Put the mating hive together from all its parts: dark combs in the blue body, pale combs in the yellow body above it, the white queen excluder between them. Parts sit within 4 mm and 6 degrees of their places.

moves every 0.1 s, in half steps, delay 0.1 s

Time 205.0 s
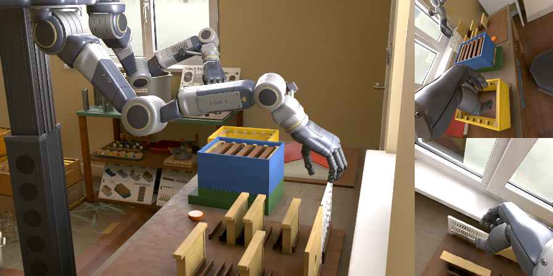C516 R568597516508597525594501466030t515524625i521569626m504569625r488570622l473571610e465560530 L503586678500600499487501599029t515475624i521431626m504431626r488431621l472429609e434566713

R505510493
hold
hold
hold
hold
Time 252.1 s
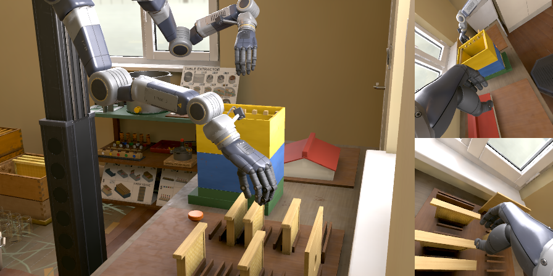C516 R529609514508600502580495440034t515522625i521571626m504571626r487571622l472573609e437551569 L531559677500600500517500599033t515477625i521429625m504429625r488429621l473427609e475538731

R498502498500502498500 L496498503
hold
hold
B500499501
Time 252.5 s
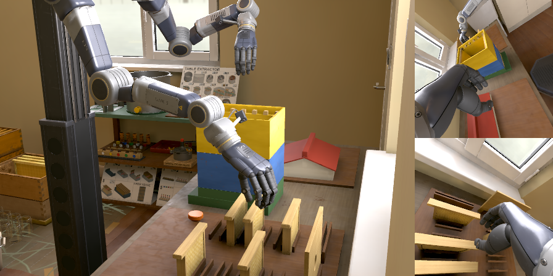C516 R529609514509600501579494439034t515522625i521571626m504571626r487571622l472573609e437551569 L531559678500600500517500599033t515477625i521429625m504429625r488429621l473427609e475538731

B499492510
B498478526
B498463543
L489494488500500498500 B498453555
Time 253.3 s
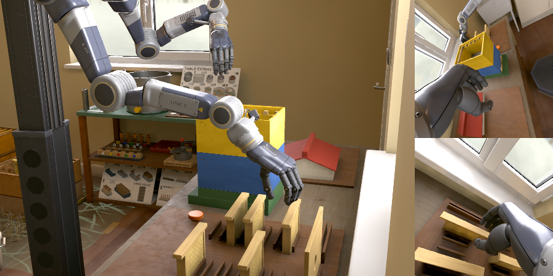C516 R546610519508600504592494461034t515522625i521571626m504571626r487571622l472573609e444551550 L506558677501600500491500600033t515477625i521429625m504429625r488429621l473427609e439538716

B499478527
hold
hold
hold
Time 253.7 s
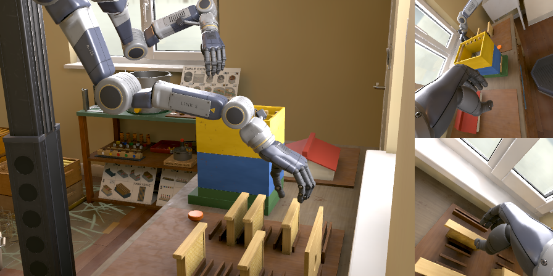C516 R550610521507600504594494466034t515522625i521571626m504571626r487571622l472573609e446551547 L503559678500600500486501599033t515477625i521429625m504429625r488429621l473427609e433538712

hold
hold
hold
hold
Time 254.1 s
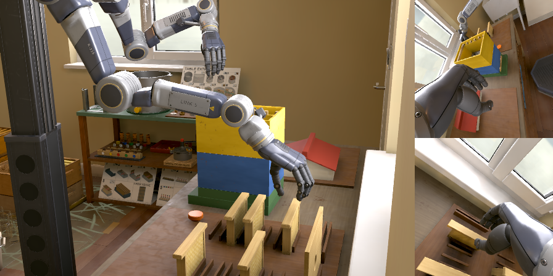C516 R549609522508600504594494466034t515522625i521571626m504571626r487571622l472573609e445551547 L502559678500600499486501599033t515477625i521429625m504429625r488429621l473427609e433538712

hold
hold
hold
R498504502
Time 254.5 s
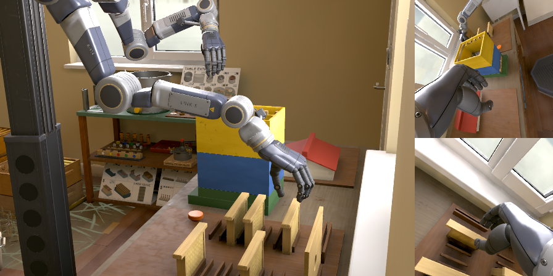C516 R550610521508600504594494466034t515522625i521571626m504571626r487571622l472573609e445551547 L503559678500600499486501599033t515477625i521429625m504429625r488429621l473427609e433538712

R500514500
R502522500
R502526500500500500500
R502528502
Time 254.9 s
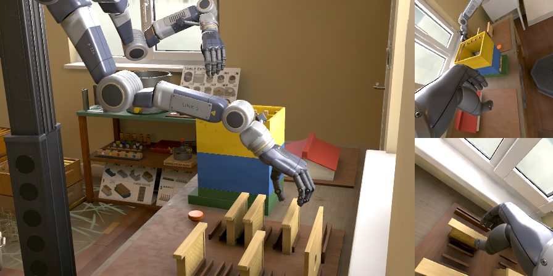C516 R550613522507600504594494466034t515522625i521571626m504571626r487571622l472573609e447550547 L502559678500600499486501599033t515477625i521429625m504429625r488429621l473427609e433538712

R500528502
R498524500
R498520498
R498516498
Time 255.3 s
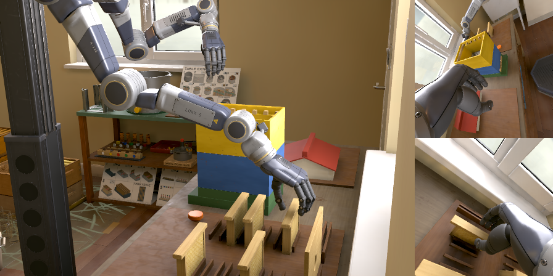C516 R551620522507600504594494466034t515522625i521571626m504571626r487571622l472573609e449549546 L503559678500600499486501599033t515477625i521429625m504429625r488429621l473427609e433538712

R498512498
hold
hold
hold
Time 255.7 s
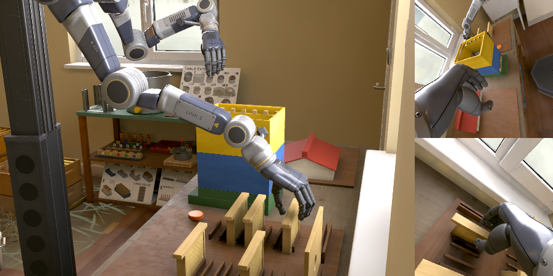C516 R551622522507600504594494466034t515522625i521571626m504571626r487571622l472573609e450548546 L503559678500600499486501599033t515477625i521429625m504429625r488429621l473427609e433538712

Rt500507500i500494500m500494500r500494500l500495500
hold
Rt500507500i500494500m500494500r500494500l500495500
Rt500505500i500494500m500494500r500494500l500495500
Rt500505500i500494500m500494500r500494500l500495500
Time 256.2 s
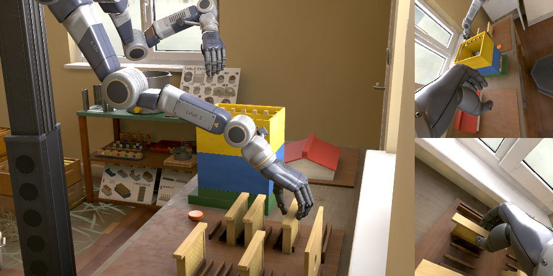C516 R551622522507600504594494466022t515529625i521565626m504565626r487566622l472568609e450548546 L503559678500600499486501599033t515477625i521429625m504429625r488429621l473427609e433538712

Rt500503500i500494500m500494500r500494500l500495500
Rt500504499i500498499m500499499l500493500
Rt501511497i500497499m500499499r500498499
Rt501517494i499495497m500498498r500498499
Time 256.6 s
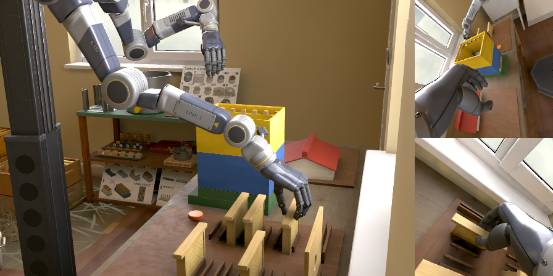C516 R551622522507600504594494466017t515529625i521561626m504561626r487560622l472561609e450548546 L502559678500600499486501599033t515477625i521429625m504429625r488429621l473427609e433538712

Rt501517494i499493497
Rt501516495m500496498
Rt501515496
hold
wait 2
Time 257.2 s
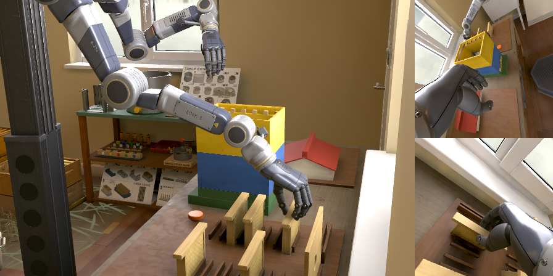C516 R551622522507600504594494466016t515531625i521561625m504561625r487561622l472558609e450548546 L503559678500600499486501599033t515477625i521429625m504429625r488429621l473427609e433538712

hold
R498482500
R498464500
R498444500
R498428500
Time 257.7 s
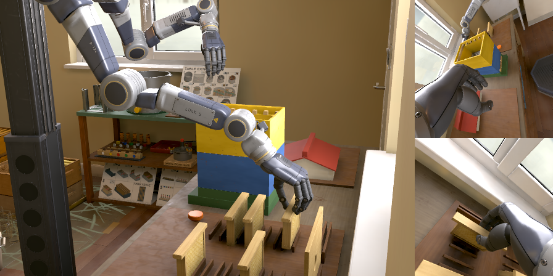C516 R551617522507600504594494466016t516531625i521562625m504561625r487561622l472558609e448549546 L503559678500600499486501599033t515477625i521429625m504429625r488429621l473427609e433538712

R496424501
R496426499
R498426498
R498424498
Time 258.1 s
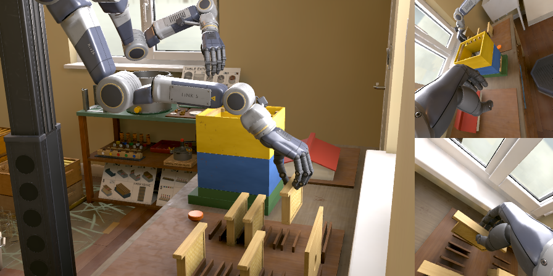C516 R551598522508600504594494466015t516531625i520562625m504561625r487560622l472558609e446551547 L502559678500600499486501599033t515477625i521429625m504429625r488429621l473427609e433538712

R496424501500500500500
R495426505t499514495r501497499
R495426507500502500500
R493426507
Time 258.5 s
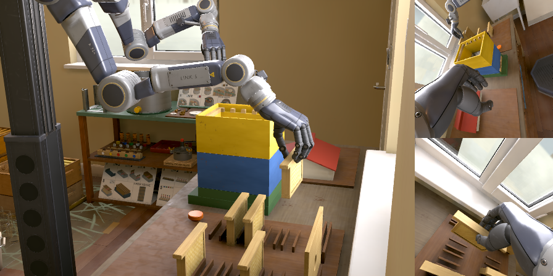C516 R550584523508600503594494466015t516531624i520562625m504561625r487560622l472558609e447551547 L503559678500600499486501599033t515477625i521429625m504429625r488429621l473427609e433538712

R494426509500500498500
R494424511500500498500
R493424516
R489426518500502500500
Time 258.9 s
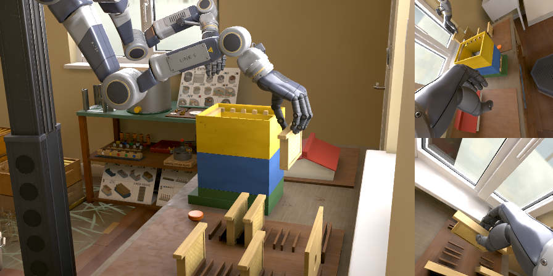C516 R549567526509600503593492465015t516531624i520562625m504561625r488560622l472558609e449549548 L503559678500600499486501599033t515477625i521429625m504429625r488429621l473427609e433538712

R488432525
R486438531500500498500
R475454541500500498500
R468468555
